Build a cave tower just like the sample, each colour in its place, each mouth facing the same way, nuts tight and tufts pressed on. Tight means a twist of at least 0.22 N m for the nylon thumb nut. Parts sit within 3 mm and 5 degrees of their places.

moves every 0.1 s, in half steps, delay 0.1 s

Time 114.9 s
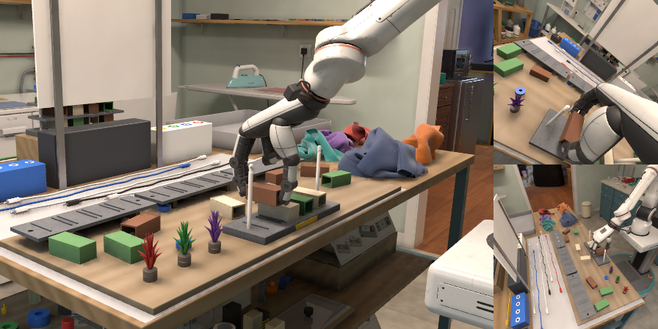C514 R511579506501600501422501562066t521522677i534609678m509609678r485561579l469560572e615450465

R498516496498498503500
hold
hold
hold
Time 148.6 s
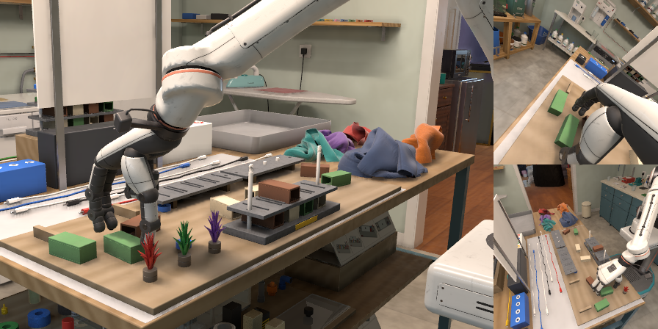C514 R453585471500600500425500566090t521511676i534622678m509622678r486557594l470555585e570467459

hold
hold
hold
R503498500t500504500i500498500m500497500
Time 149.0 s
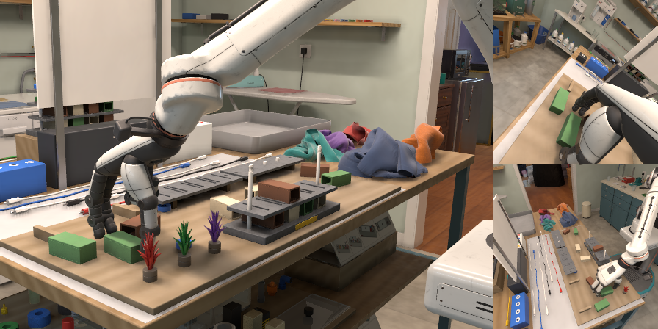C514 R453586471500600500425500566090t521511676i534622678m509622678r486557594l470555585e569467459

Rt500509500i500492500m500492500
Rt500512500i500489500m500488500
Rt500501500i499500500m500499500
Rt500505500i499499500m500498500r500500499l500500499
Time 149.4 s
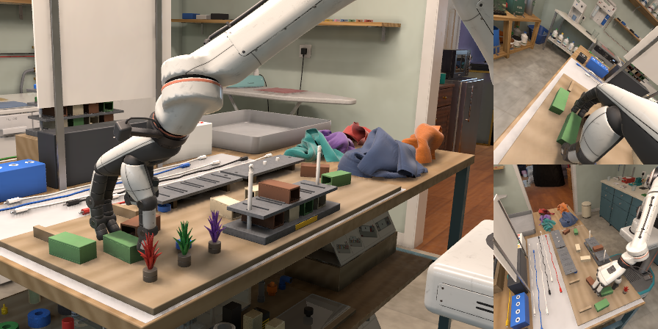C514 R453586471500600500425500566074t521519676i534614678m509614678r486557594l470555585e569467459

Rt501513499i499495499m500495498r500500496l501501497
Rt501521498i500490499m500490498r500500496l501501496
Rr500500496l501501496
Rt501520497i500490499m500489498r500500496l501501496
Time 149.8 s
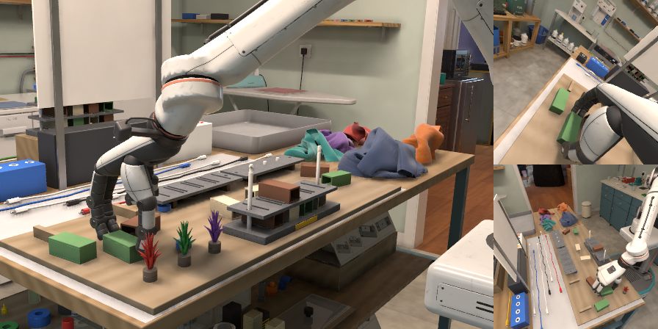C514 R453586471500600500425500566070t521522677i534613678m509613678r486557589l470556580e569467459

R504490501i499490499r500501496
R504480501r500501496l500501497
R502468501r500501496l500500497
R502464501r500501496l500501497
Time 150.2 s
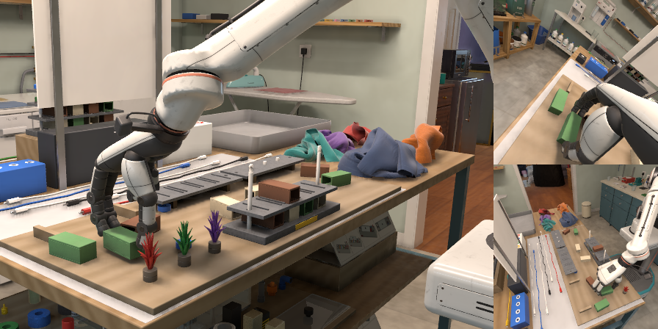C514 R453583471500600500425500566070t522522676i534613678m509613678r486558584l470558576e570466459

R502474501
Rr499501497l500501498
R503498500
Rr499502498l500501498
hold
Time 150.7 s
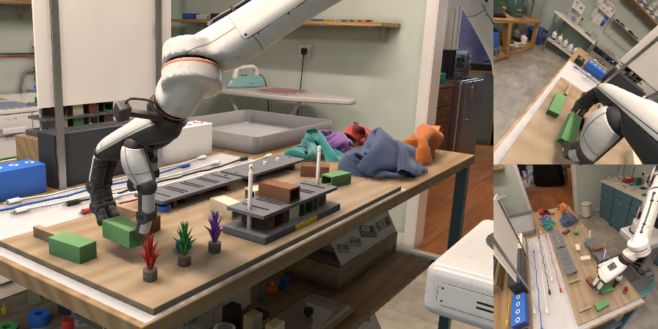C514 R453580471500600500425500566070t522522676i533613678m509613678r485560580l469559572e572465459

hold
R522480511
R542462524
R563446536500498500500
R575442543498496499500
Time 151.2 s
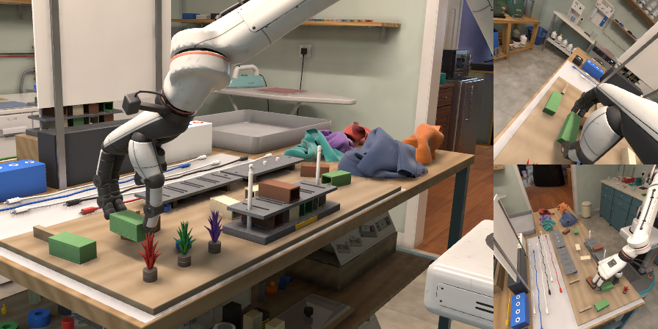C514 R459575474499600500424499565070t522522676i533613678m509613678r485560580l469560572e580460461

R580438547498496499500
R582438548
R581440545500498497500
R583440546500496497500
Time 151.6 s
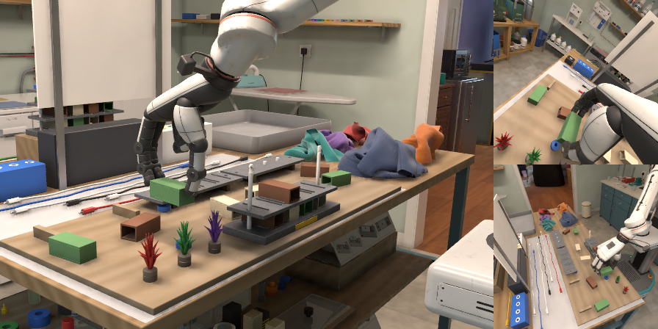C514 R476562484499600500423499563070t522522676i533613678m509613678r485560580l469560572e601452464

R582440548
R583442549502498497500
R588456550501496496500
R589476551500496497500
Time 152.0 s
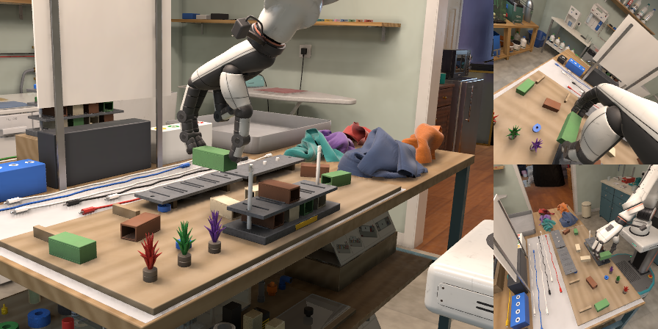C514 R493550494499600500421499561070t522522676i533613678m509613678r485560580l469559572e621450462

R574502545
R557526534500498497500
R538558523
R524582515
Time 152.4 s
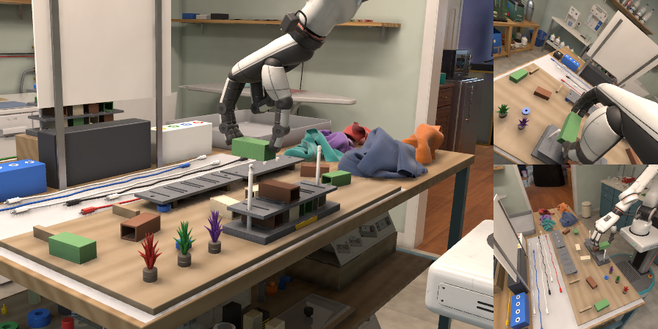C514 R508552503499600499420500559070t522522676i533613678m509613678r485560580l469559572e629450460

R516584509501500498500
R511566506
R508538503
hold
